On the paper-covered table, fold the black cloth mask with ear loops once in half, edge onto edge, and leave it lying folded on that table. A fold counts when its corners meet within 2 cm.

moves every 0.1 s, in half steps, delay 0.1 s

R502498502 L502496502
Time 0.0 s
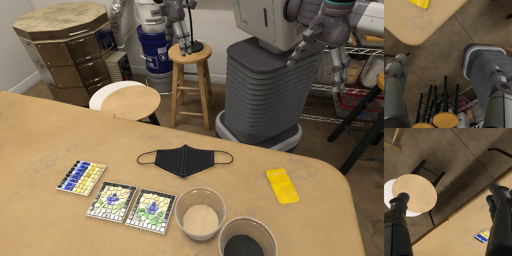C544 R484586448500600500548500412126t500425646i512574647m488574647e467542542 L578581380500600500452500588126t500575645i512426647m488426647e661564393

hold
L500498502
R500496504
L498500502502500502500
L498502500
L498502500502500502500e496508496
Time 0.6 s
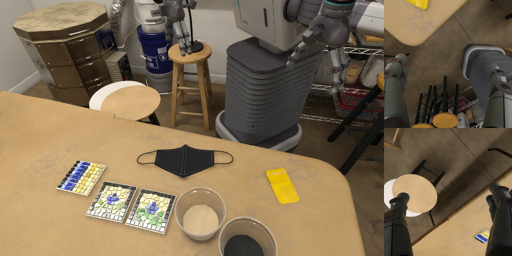C544 R484586448500600500548500412126t500425646i512574647m488574647e467542542 L577582380499600501452499588126t500575645i512426647m488426647e661564393

L496504498502500504500e493510495
L494504497504502504500e493516493
L494506497504502504500e495512495
L492506497504502504500e491512493
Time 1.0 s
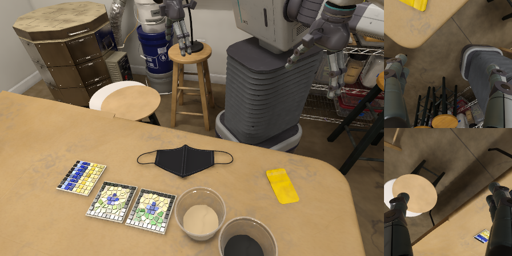C544 R484586448500600500548500412126t500425646i512574647m488574647e467542542 L576583379497600503453496588126t500575645i512426647m488426647e661566393

L490508497504502504500e493512493
L488508497505502507500e491514493
L488510497505502507500e493516493
L489512495505502507500e491518493
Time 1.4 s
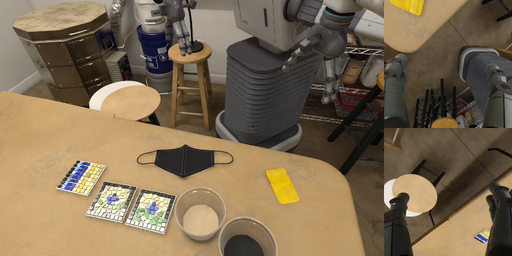C544 R484586448500600500548500412126t500425646i512574647m488574647e467542542 L574586378493600507454491588126t500575645i512426647m488426647e660569392

L485512494505502507500e491514491
Re501506492 L482514496505502507500e489518493
L480514496505504509500e485518492
L478514495505504509500e487518492
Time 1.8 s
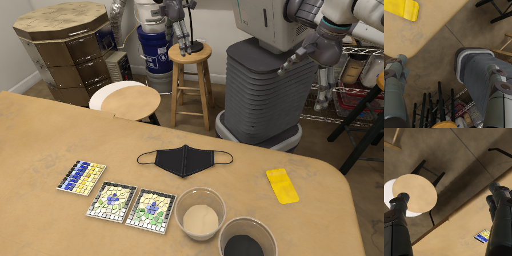C544 R484586448500600500548500412126t500425646i512574647m488574647e467542542 L569589376488599511457484589126t500575645i512426647m488426647e658574391

L478518495505504509500e485520492
L474516497505506509500e481518490
L472516497505506509500e481518490
L470516499505506509500e481518490
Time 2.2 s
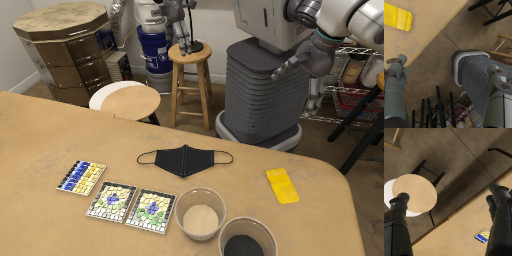C544 R484586448500600500548500412126t500425646i512574647m488574647e467542542 L564594375483597516461478589126t500575645i512426647m488426647e655578390

L468516498505506509500e475516487
L468516498505506509500e475512487
L466516498505508509500e475512487
L464514500503508508500e473512487
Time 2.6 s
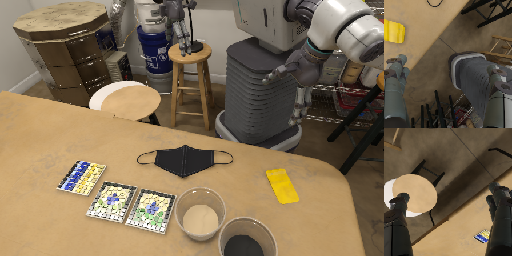C544 R484586448500600500548500412126t500425646i512574647m488574647e466542542 L558597374479596520466473590126t500575645i512426647m488426647e652581388

L462514502503508508500e473512487
L461516504503508508500e473510487
L459516503501508508500e471508487
L460512501499508508500e469506486
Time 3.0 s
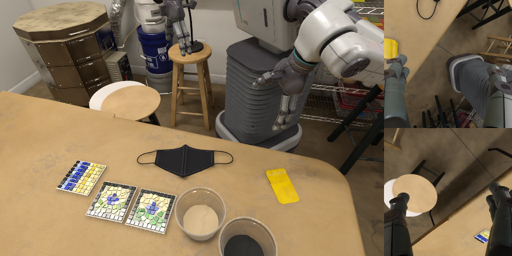C544 R484586448500600500548500412126t500425646i512574647m488574647e466542542 L548602374475594524474469592126t500575645i512426647m488426647e645585385

L459510503499510506500e471504487
L459512503499510506500e468498484
L459512503499508506500e471498487
L461512504499508506500e471498487
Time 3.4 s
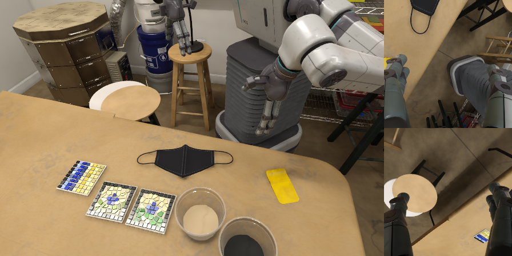C544 R484586448500600500548500412126t500425646i512574647m488574647e467542542 L540604374473593526481469593126t500575645i512426647m488426647e641585383

L459508503497510506500e469496486
L463508504496510504500
L464506502495508505500e471494489
L466508500496508504500e471494489
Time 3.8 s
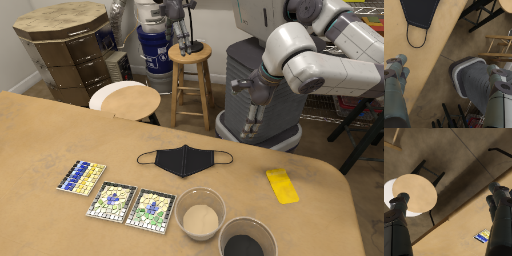C544 R484586448500600500548500412126t500425646i512574647m488574647e467542542 L531607374472592526489470595126t500575645i512426647m488426647e634584380

L466506500494508503500e469494488
L468504498494508503500e471492489
L470504497494508503500e473492491
L474504495492506503500e475490491
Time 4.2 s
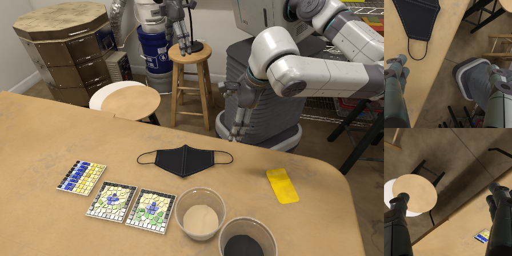C544 R484586448500600500548500412126t500425646i512574647m488574647e467542542 L525609373472593524494473596126t500575645i512426647m488426647e630582378

L474502495492506503500e475488491
L477504493492506501500e475488491
L477500489492504501500e475488493
L481500488492504501500e479488493
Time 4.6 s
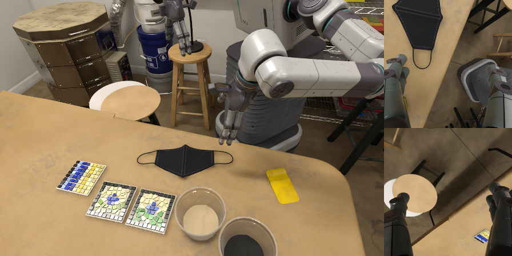C544 R484586448500600500548500412126t500425646i512574647m488574647e466542542 L519611371472594520499479598126t500575645i512426647m488426647e626579376

L485500488492504501500e481488494
L485502486490504501500e483486494
L487500486490504501500e482486496
L490498485492502499500e484486496
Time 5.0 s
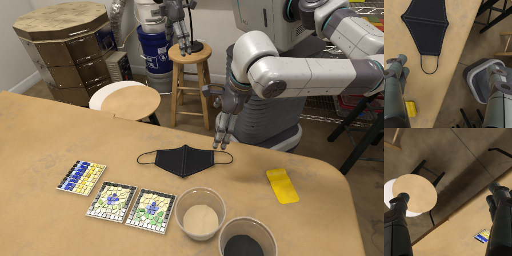C544 R484586448500600500548500412126t500425646i512574647m488574647e467542542 L515612367473595515502486599126t500575645i512426647m488426647e622574375

L492498485492502499500e484486496
L494498485492502499500e486488496
L494496483492502501500e488486497
L496496483492502501500e490488497
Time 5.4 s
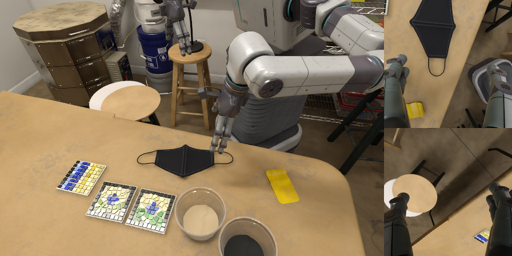C544 R484586448500600500548500412126t500425646i512574647m488574647e467542542 L514612363473596510504491599126t500575645i512426647m488426647e621571374

L498496484492500499500e488488497
L500496486492500499500e490490499
L500494486494500499500e490490499
L499494488494500499500e492490499
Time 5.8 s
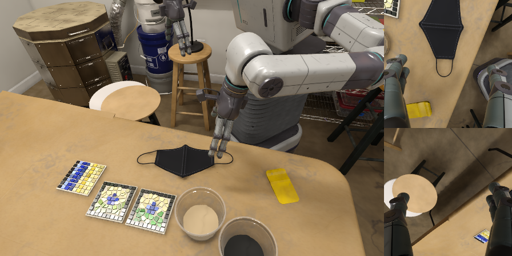C544 R484586448500600500548500412126t500425646i512574647m488574647e467542542 L513612359474596505504496600126t500575645i512426647m488426647e620568374

L501498490e490496497
L499496490496500500500e494494499
L501496492496500500500e494494499
L501492494e494492499
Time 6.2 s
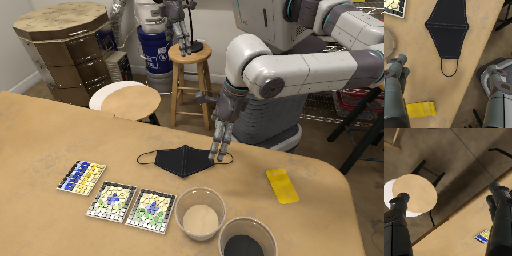C544 R484586448500600500548500412126t500425646i512574647m488574647e467542542 L513611357474597503504498600126t500575645i512426647m488426647e620566374

R504500504 L504498496498500500500
L500496498498500500500
L500496500
hold
